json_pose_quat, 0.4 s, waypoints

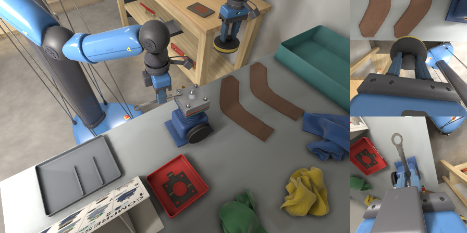R 616 -89 1076, 1 0 -100, -76 64 -1, 15. L 689 297 1107, 0 0 -100, -60 -80 0, 36. Base. Camera 878 -436 1589, -29 49 -82, 86 51 0
{"right": {"position": [0.616, -0.089, 1.076], "rotation": [0.005, -0.422, 0.907, -0.005], "gripper": 0.015}, "left": {"position": [0.689, 0.297, 1.107], "rotation": [0.001, 0.948, -0.319, 0.000], "gripper": 0.036}, "base": [0.000, 0.000, 0.000]}

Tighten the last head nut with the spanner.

{"right": {"position": [0.619, -0.092, 1.076], "rotation": [0.002, -0.471, 0.882, -0.001], "gripper": 0.000}, "left": {"position": [0.689, 0.298, 1.107], "rotation": [0.002, 0.948, -0.319, 0.001], "gripper": 0.000}, "base": [0.000, 0.000, 0.001]}
